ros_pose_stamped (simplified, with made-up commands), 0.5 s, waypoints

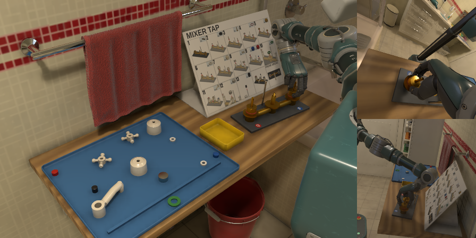R 347 -640 64, 0 0 -100, -79 61 0, 26, tips 15 26 124, 24 67 125, 6 66 125, -10 43 56, -22 41 51. Base. Camera 49 485 698, 48 -67 -57, -81 -58 1
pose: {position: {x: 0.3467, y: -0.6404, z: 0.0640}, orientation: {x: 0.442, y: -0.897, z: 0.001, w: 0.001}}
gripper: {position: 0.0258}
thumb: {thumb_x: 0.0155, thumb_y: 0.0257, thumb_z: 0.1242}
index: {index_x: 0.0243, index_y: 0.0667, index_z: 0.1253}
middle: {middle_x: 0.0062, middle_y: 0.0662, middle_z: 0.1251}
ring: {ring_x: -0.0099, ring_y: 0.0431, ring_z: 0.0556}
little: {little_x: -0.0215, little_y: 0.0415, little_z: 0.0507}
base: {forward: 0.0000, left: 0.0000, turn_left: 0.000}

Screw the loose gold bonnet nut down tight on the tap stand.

pose: {position: {x: 0.3469, y: -0.6410, z: 0.0646}, orientation: {x: 0.437, y: -0.899, z: 0.002, w: 0.000}}
gripper: {position: 0.0315}
thumb: {thumb_x: 0.0189, thumb_y: 0.0223, thumb_z: 0.1246}
index: {index_x: 0.0246, index_y: 0.0702, index_z: 0.1258}
middle: {middle_x: 0.0061, middle_y: 0.0692, middle_z: 0.1256}
ring: {ring_x: -0.0100, ring_y: 0.0435, ring_z: 0.0554}
little: {little_x: -0.0211, little_y: 0.0415, little_z: 0.0507}
base: {forward: 0.0001, left: -0.0001, turn_left: 0.000}
